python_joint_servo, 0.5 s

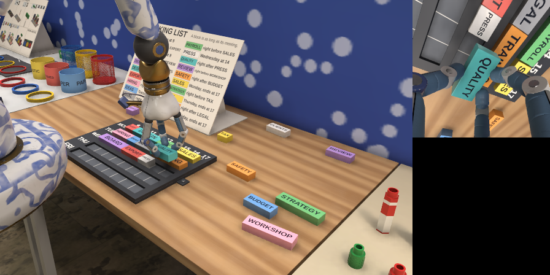R joints 16 32 5 126 -2 15 -11, 445 -75 75, 12 1 -99, 99 0 12, 31, tips 0 -31 147, 17 11 148, -17 11 147. Torso joints 565. Base. Camera -108 -722 514, 66 61 -44, 68 -73 1
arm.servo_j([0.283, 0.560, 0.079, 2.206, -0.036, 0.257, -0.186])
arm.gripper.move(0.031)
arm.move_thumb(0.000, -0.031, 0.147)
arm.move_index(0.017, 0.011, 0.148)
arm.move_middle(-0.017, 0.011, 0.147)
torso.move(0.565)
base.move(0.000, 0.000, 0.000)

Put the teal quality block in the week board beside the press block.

arm.servo_j([0.287, 0.630, 0.061, 2.221, -0.044, 0.177, -0.192])
arm.gripper.move(0.017)
arm.move_thumb(0.000, -0.022, 0.144)
arm.move_index(0.017, 0.006, 0.147)
arm.move_middle(-0.017, 0.006, 0.146)
